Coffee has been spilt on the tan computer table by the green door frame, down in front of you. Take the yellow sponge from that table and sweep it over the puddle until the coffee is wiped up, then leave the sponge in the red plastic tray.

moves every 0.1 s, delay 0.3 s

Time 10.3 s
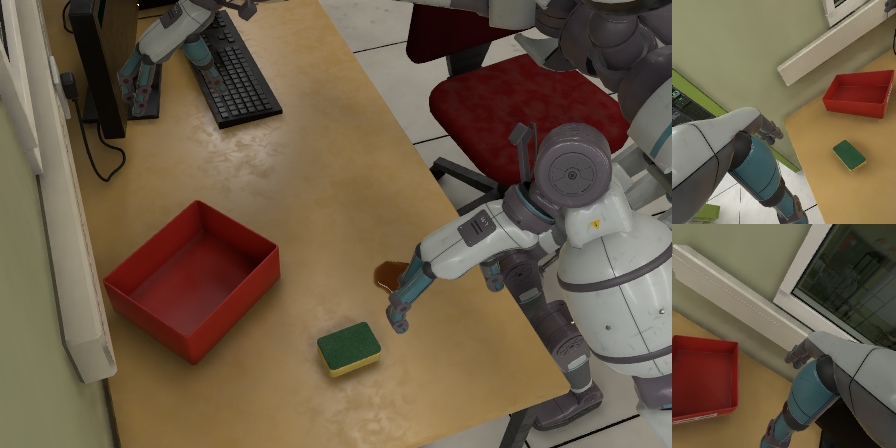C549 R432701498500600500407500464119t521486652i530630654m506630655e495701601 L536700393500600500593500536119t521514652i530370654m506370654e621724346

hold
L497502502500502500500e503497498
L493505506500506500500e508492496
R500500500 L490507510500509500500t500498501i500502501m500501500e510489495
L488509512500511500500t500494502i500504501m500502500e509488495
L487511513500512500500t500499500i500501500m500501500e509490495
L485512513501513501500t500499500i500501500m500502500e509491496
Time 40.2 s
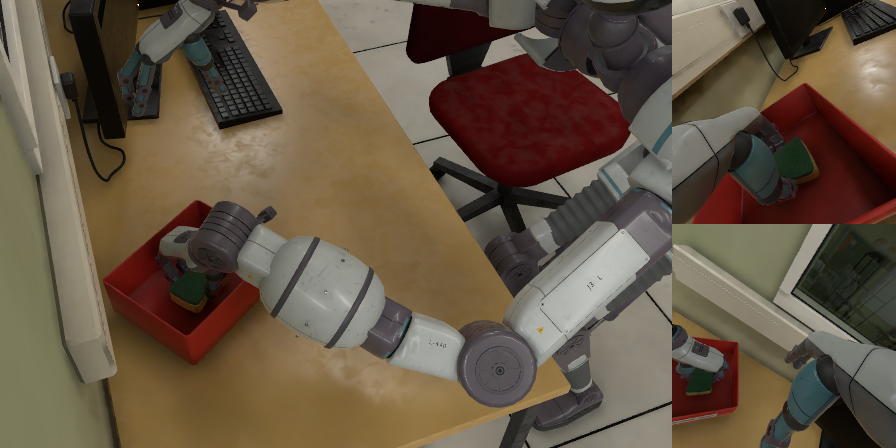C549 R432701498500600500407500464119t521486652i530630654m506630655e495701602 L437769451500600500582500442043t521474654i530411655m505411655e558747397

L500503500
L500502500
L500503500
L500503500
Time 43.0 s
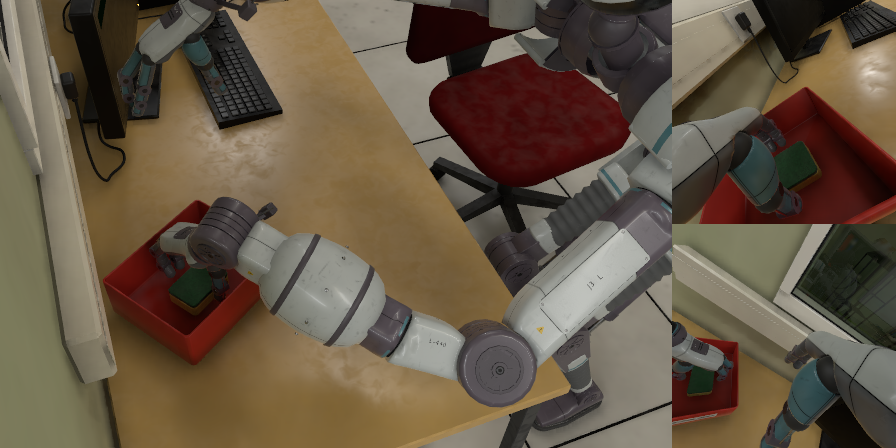C549 R432701498500600500407500464119t521486652i530630654m506630655e495701602 L438764451500600500581500442085t521494653i530390655m506389655e558745397

L500470499
L500468499
L500466499
L502465499e492480496
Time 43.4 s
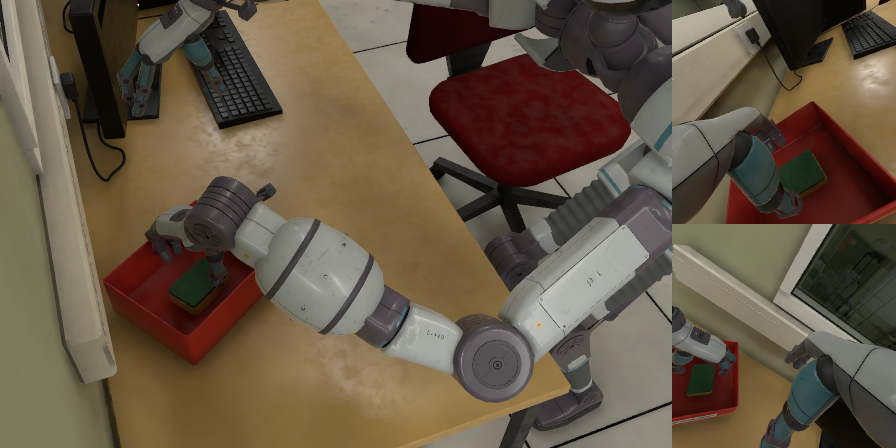C549 R432701498500600500407500464119t521486652i530630654m506630655e495701602 L438752450500600500581500442085t521494653i530390655m506389655e555740396

L504465498e494480494
L508467495
L511469493
L514472489
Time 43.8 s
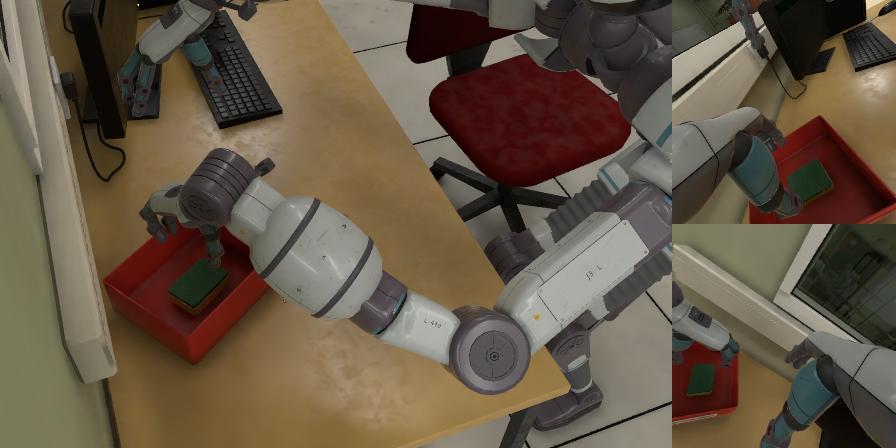C549 R432701498500600500407500464119t521486652i530630654m506630655e495701601 L439738450500600500581500442085t521494653i530390655m506389655e552732394

L517475486
L520479483
L522482483
L523486482
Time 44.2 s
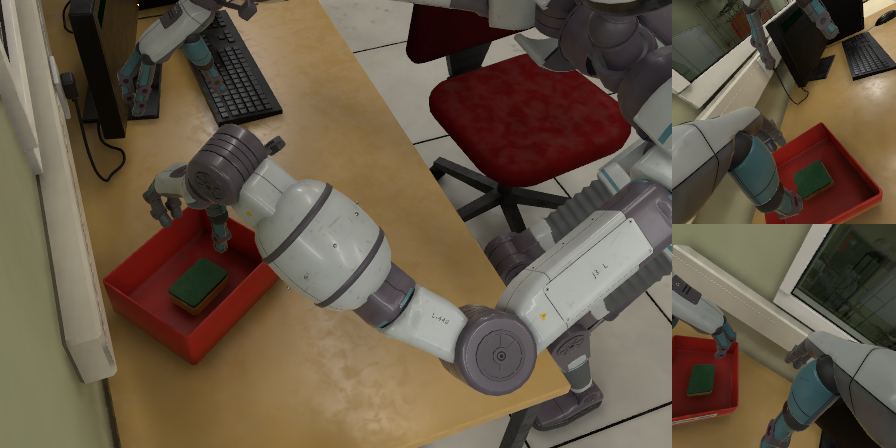C549 R432701498500600500407500464119t521486652i530630654m506630655e495701601 L444726446500600500581500442085t521494653i530390655m506389655e553728390

L523490483500500499500
L523493483
L522494484
L521496485
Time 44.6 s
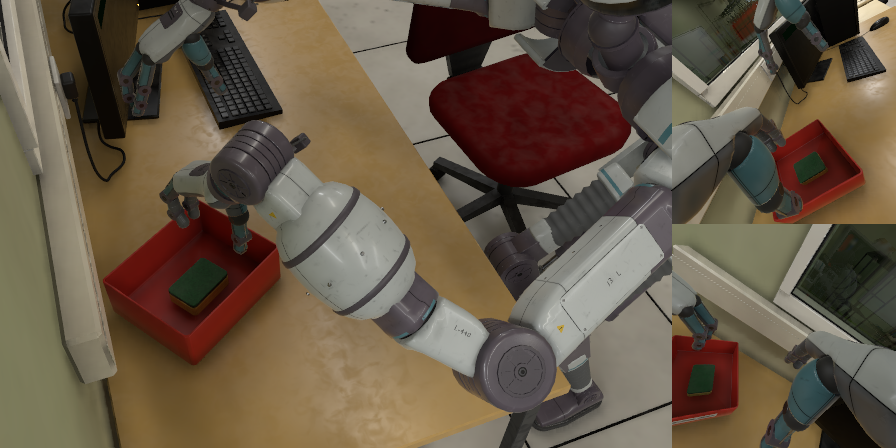C549 R432701498500600500407500464119t521486652i530630654m506630655e495701602 L454719439499600500581500442085t521494653i530390655m506389655e559727383

L519497486
L516497487
L514497489
L508498494
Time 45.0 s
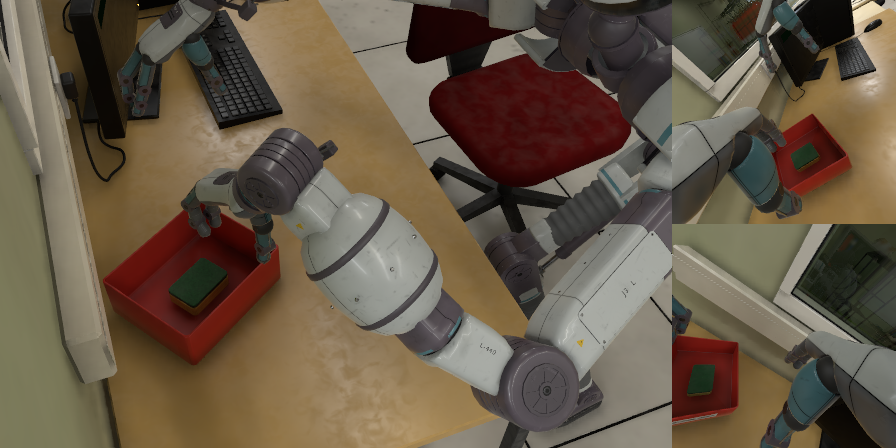C549 R432701498500600500407500464119t521486652i530630654m506630655e495701601 L463717432500600500581500442085t521494653i530390655m506389655e565729377

L503499498
hold
hold
hold
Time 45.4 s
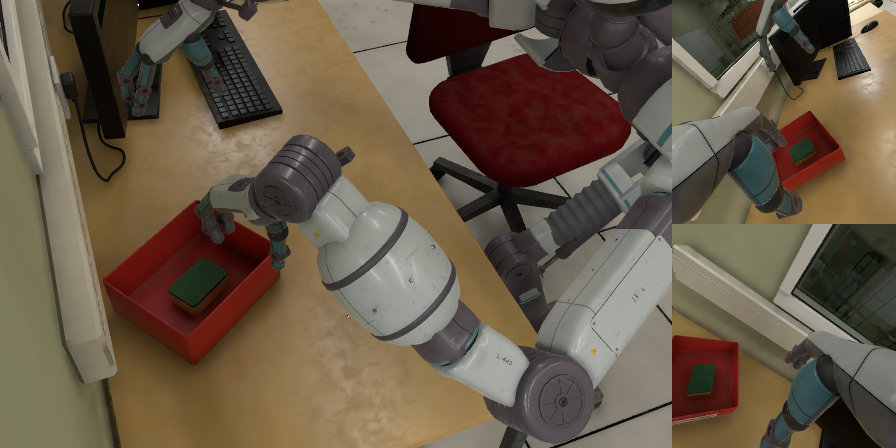C549 R432701498500600500407500464119t521486652i530630654m506630655e495701601 L467716429500600500581500442085t521494653i530390655m506389655e568729374

hold
L500500500
hold
hold
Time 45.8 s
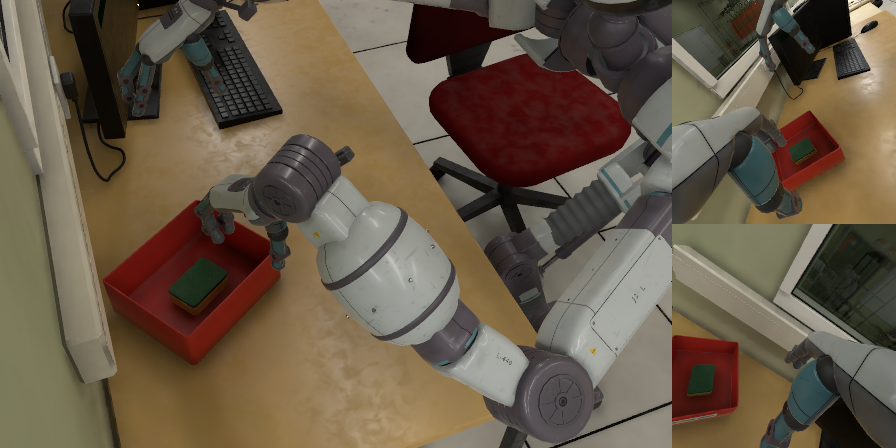C549 R432701498500600500407500464119t521486652i530630654m506630655e495701601 L467716429500600500581500442085t521494653i530390655m506389655e568729375

hold
hold
hold
hold
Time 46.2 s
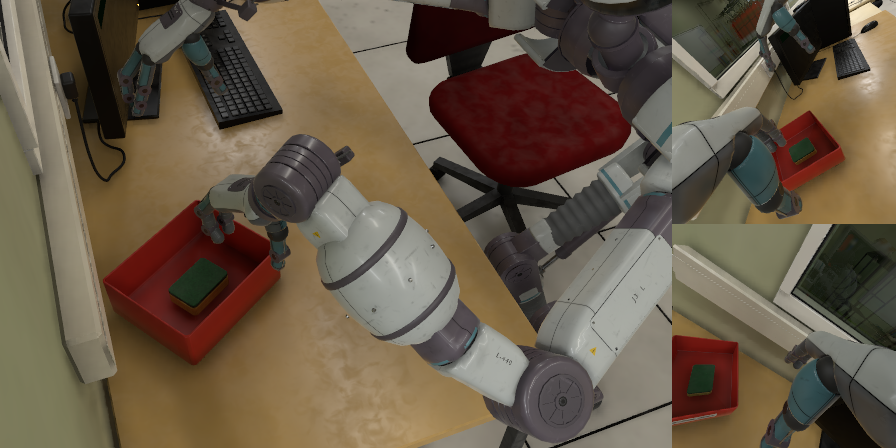C549 R432701498500600500407500464119t521486652i530630654m506630655e495701601 L467716429500600500581500442085t521494653i530390655m506389655e568729374

hold
hold
hold
hold
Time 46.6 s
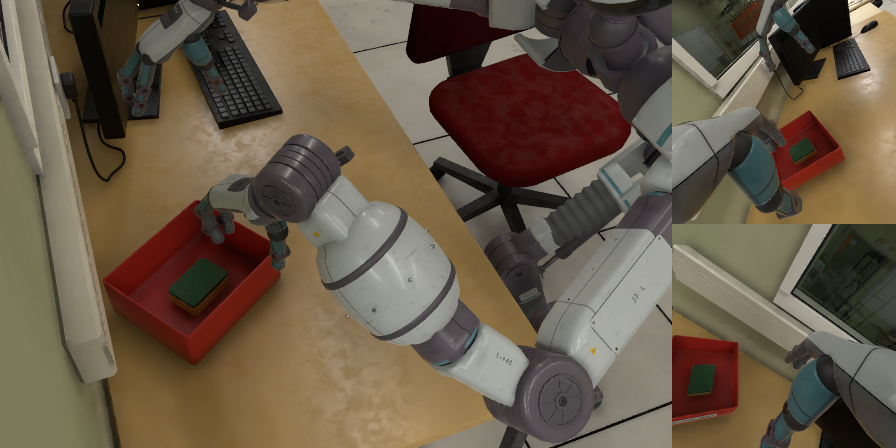C549 R432701498500600500407500464119t521486652i530630654m506630655e495701601 L467716429500600500581500442085t521494653i530390655m506389655e568729374

hold
hold
hold
hold
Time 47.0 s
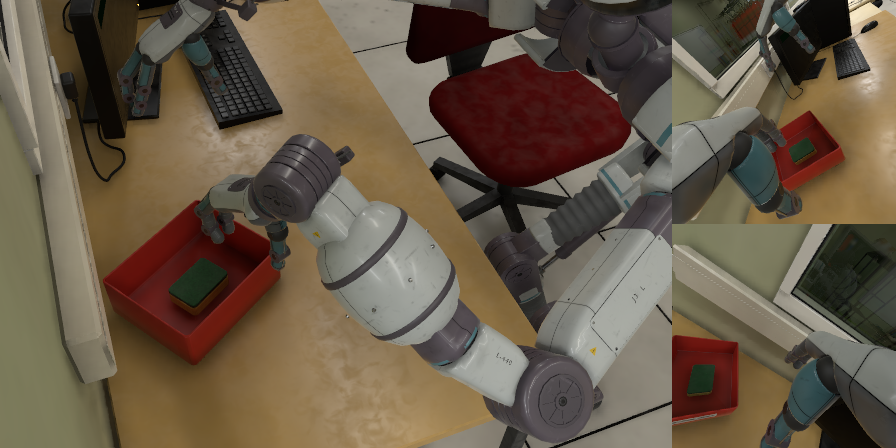C549 R432701498500600500407500464119t521486652i530630654m506630655e495701601 L467716429500600500581500442085t521494653i530390655m506389655e568729374

done
